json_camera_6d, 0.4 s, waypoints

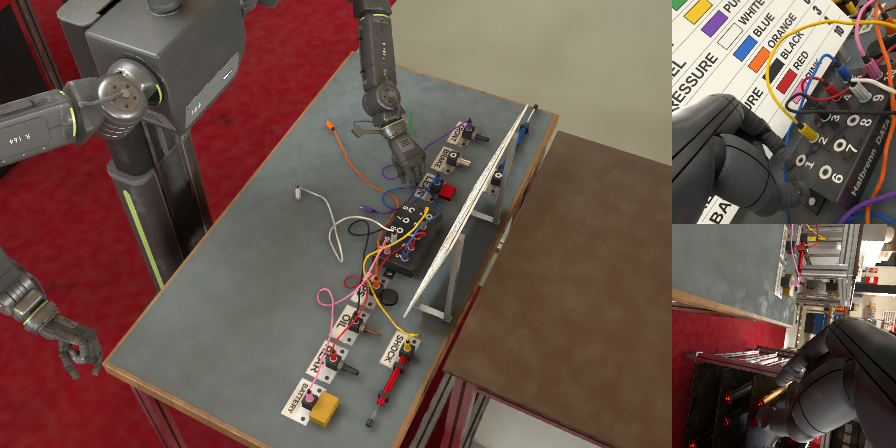R -468 275 1375, 16 98 12, 98 -17 10, 12, tips 13 22 105, 13 57 105, 6 36 62, -8 34 56, -18 33 50. L 166 -95 1714, 15 76 63, -49 -50 71, 11, tips 13 -23 105, 13 -56 106, 5 -37 62, -8 -34 55, -18 -33 50. Base. Camera 1381, -3 -63 -78
{"right": {"position": [-0.468, 0.275, 1.375], "rotation": [-0.117, -0.099, 0.988, 0.980, -0.169, 0.100], "gripper": 0.012, "thumb": [0.013, 0.022, 0.105], "index": [0.013, 0.057, 0.105], "middle": [0.006, 0.036, 0.062], "ring": [-0.008, 0.034, 0.056], "little": [-0.018, 0.033, 0.050]}, "left": {"position": [0.166, -0.095, 1.714], "rotation": [-0.856, 0.419, -0.301, -0.494, -0.498, 0.713], "gripper": 0.011, "thumb": [0.013, -0.023, 0.105], "index": [0.013, -0.056, 0.106], "middle": [0.005, -0.037, 0.062], "ring": [-0.008, -0.034, 0.055], "little": [-0.018, -0.033, 0.050]}, "base": [0.000, 0.000, 0.000]}

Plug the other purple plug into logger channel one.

{"right": {"position": [-0.468, 0.276, 1.376], "rotation": [-0.117, -0.099, 0.988, 0.980, -0.170, 0.099], "gripper": 0.012, "thumb": [0.013, 0.022, 0.105], "index": [0.013, 0.057, 0.105], "middle": [0.005, 0.037, 0.062], "ring": [-0.008, 0.034, 0.055], "little": [-0.018, 0.033, 0.050]}, "left": {"position": [0.121, -0.089, 1.722], "rotation": [-0.998, 0.066, -0.017, -0.059, -0.701, 0.711], "gripper": 0.011, "thumb": [0.013, -0.023, 0.105], "index": [0.013, -0.056, 0.106], "middle": [0.005, -0.036, 0.062], "ring": [-0.008, -0.034, 0.055], "little": [-0.017, -0.033, 0.049]}, "base": [0.000, 0.000, 0.000]}
